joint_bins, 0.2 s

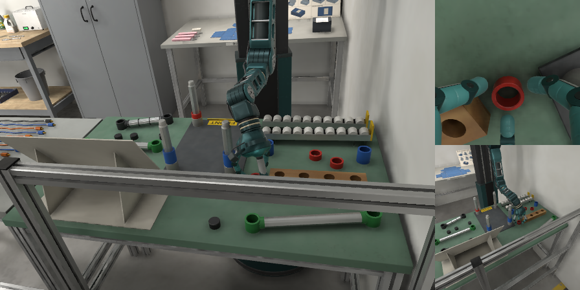R joints 18 11 85 26 -65 138, 490 -88 28, 0 0 -100, -94 -33 0, 53, tips 0 -35 152, 30 17 153, -30 17 153. Torso joints 811. Base. Camera 1287 -118 664, -84 -8 -54, -2 99 -11

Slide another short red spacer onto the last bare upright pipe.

128 128 123 129 132 126 76 128 130 128 126 127 128 129 126 128 128 128 128 128
